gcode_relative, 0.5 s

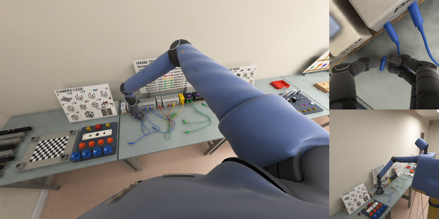R 757 117 9, 0 0 -100, -61 -79 0, 18, tips 0 -21 159, 15 20 160, -15 20 160. Base. Head -12 52. Camera 132 -18 875, 60 -13 -79, -21 -98 0

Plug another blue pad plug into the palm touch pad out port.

G91 G1 X1.1 Y1.0 Z-5.9 A0.0 B0.0 C0.0 S18.3
M100 (index) 0.0 -0.2 0.9
